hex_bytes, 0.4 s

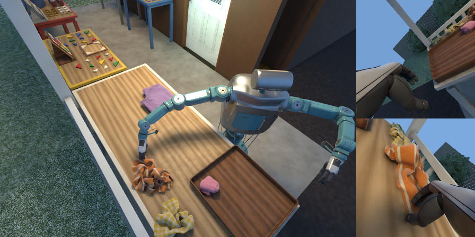R -191 1154 622, 0 100 -3, -17 -3 -98, 30, tips 15 24 124, 21 69 126, 4 69 125. L 857 999 414, -16 96 -25, 52 29 80, 54, tips 15 -12 125, 21 -81 125, 4 -81 125. Base. Camera 1970, 3 77 64, 100 -4 0

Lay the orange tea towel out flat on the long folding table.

8007FB826800800800AEF7F37F67FE8008008008008008008008008008008008006E0800800800800800800800800800800800800
